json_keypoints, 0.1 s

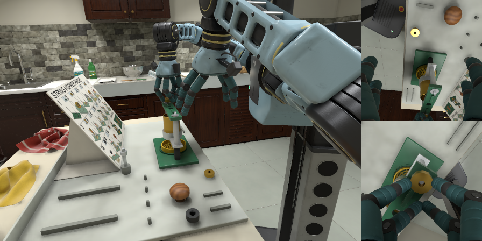R 410 27 197, -1 0 -100, -56 -83 1, 24, tips 18 -20 130, 19 20 131, -19 7 130, -19 -6 130. L 262 259 242, 14 -21 -97, 85 53 1, 112, tips 18 66 131, 19 -66 131, -19 -67 131, -19 66 131. Base. Camera 229 754 377, 19 -92 -34, -98 -18 -4
{"right": {"points": [411.6, 27.6, 317.1, 422.6, 45.5, 196.9, 398.2, 9.2, 197.3], "thumb": [18.2, -20.0, 130.3], "index": [18.6, 19.9, 131.0], "middle": [-18.6, 6.6, 130.3], "ring": [-18.6, -5.6, 130.3]}, "left": {"points": [244.9, 283.4, 358.3, 317.5, 293.2, 242.7, 205.5, 224.0, 241.4], "thumb": [18.2, 66.1, 131.5], "index": [18.6, -65.9, 131.1], "middle": [-18.6, -66.5, 131.1], "ring": [-18.6, 66.3, 131.1]}, "base": [0.0, 0.0, 0.000]}

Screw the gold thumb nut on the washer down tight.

{"right": {"points": [412.8, 28.7, 317.6, 420.4, 39.9, 197.5, 402.7, 17.1, 197.7], "thumb": [18.3, -15.7, 129.2], "index": [17.6, 13.2, 128.9], "middle": [-18.6, -0.8, 127.3], "ring": [-18.6, 0.5, 127.4]}, "left": {"index": [18.6, -65.8, 131.2], "middle": [-18.6, -66.4, 131.2], "ring": [-18.6, 66.2, 131.2]}}
